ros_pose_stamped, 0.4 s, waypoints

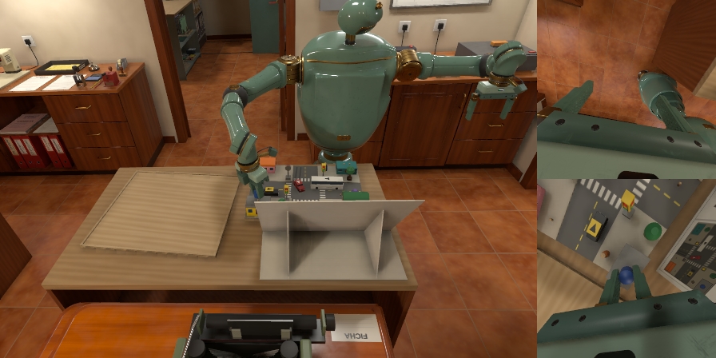R 577 -359 106, -11 13 -99, 75 66 0, 23. L 340 458 243, 0 0 -100, 0 -100 0, 110. Base. Camera 1430 -275 812, -79 -4 -61, -2 100 -4
right_pose: {position: {x: 0.5774, y: -0.3595, z: 0.1059}, orientation: {x: -0.410, y: -0.908, z: -0.036, w: 0.078}}
right_gripper: {position: 0.0225}
left_pose: {position: {x: 0.3397, y: 0.4577, z: 0.2428}, orientation: {x: 1.000, y: 0.000, z: 0.000, w: 0.000}}
left_gripper: {position: 0.1100}
base: {forward: 0.0000, left: 0.0000, turn_left: 0.000}

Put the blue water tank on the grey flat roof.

right_pose: {position: {x: 0.5773, y: -0.3597, z: 0.0925}, orientation: {x: -0.410, y: -0.908, z: -0.036, w: 0.078}}
right_gripper: {position: 0.0135}
left_pose: {position: {x: 0.3398, y: 0.4578, z: 0.2427}, orientation: {x: 1.000, y: 0.000, z: 0.000, w: 0.000}}
base: {forward: 0.0000, left: 0.0001, turn_left: 0.000}
